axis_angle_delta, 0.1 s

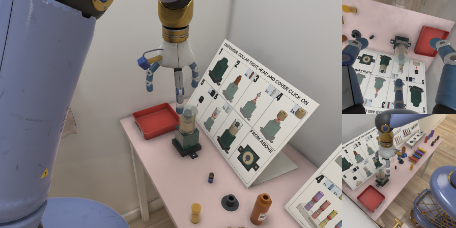R 416 312 257, -1 -1 -100, 19 98 -1, 126, tips 0 -71 147, 61 35 147, -61 35 147. Base. Camera 223 -201 641, 26 72 -64, 94 -34 -1

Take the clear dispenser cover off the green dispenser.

position: 4.1 2.1 -2.5; rotation: 0.03 -0.07 -1.00 9.5; gripper: 11.1; thumb: 0.0 0.6 0.0; index: -0.9 -0.5 0.0; middle: 0.9 -0.5 0.0
